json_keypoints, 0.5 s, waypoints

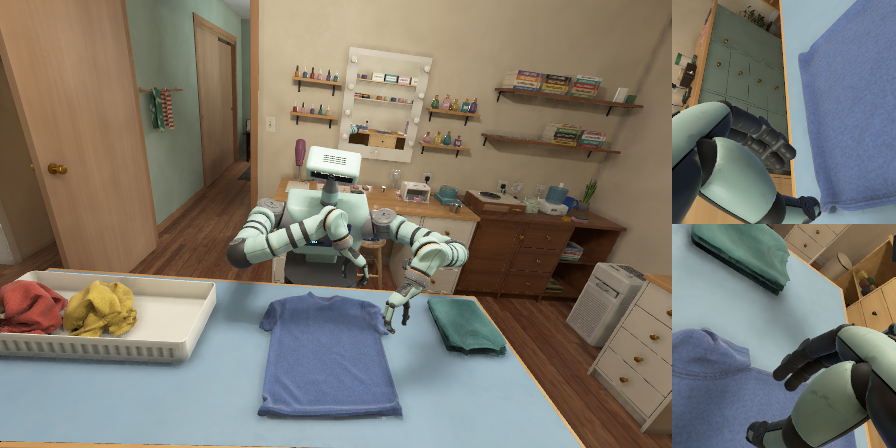R 434 74 979, -6 -5 -100, 47 88 -8, 38, tips 13 15 105, 18 65 105, 3 66 105. L 628 169 976, 21 12 -97, -49 87 1, 35, tips 13 -15 104, 17 -63 105, 4 -64 105. Base. Camera 1221 -96 1514, -91 11 -41, 7 99 11
{"right": {"points": [441.5, 80.2, 1098.4, 419.9, 48.0, 981.2, 447.6, 99.3, 976.6], "thumb": [12.8, 14.7, 104.5], "index": [18.0, 65.0, 105.0], "middle": [3.4, 66.5, 105.3]}, "left": {"points": [603.6, 153.9, 1092.7, 614.9, 192.6, 976.3, 641.8, 144.6, 976.0], "thumb": [12.7, -15.5, 104.3], "index": [17.5, -62.6, 105.4], "middle": [3.6, -63.5, 105.4]}, "base": [0.0, 0.0, 0.000]}

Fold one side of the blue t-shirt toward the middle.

{"right": {"points": [430.9, 153.7, 1031.9, 422.4, 123.3, 912.7, 433.6, 179.0, 911.3], "thumb": [12.6, 16.3, 104.5], "index": [18.0, 63.7, 105.0], "middle": [3.4, 64.8, 105.3]}, "left": {"points": [646.0, 163.0, 1023.3, 683.5, 189.3, 910.7, 691.6, 151.3, 911.2], "thumb": [13.2, -24.3, 102.8], "index": [17.5, -55.9, 104.0], "middle": [3.6, -59.1, 104.4]}}
